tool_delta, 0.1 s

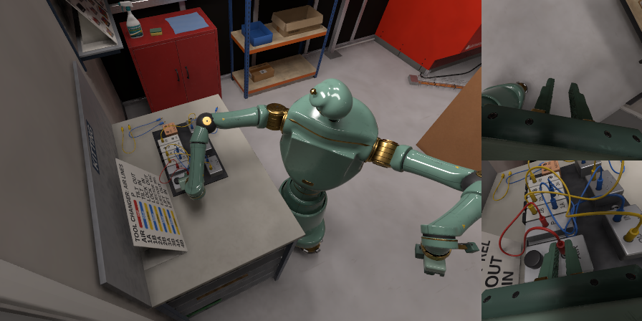R -259 1083 722, -33 57 75, 92 0 40, 12. L 608 873 229, 37 92 -13, -34 0 -94, 26. Base. Camera 2020, 0 80 60, 100 0 0

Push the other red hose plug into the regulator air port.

R495499504500499500488 L500500500 B500500500
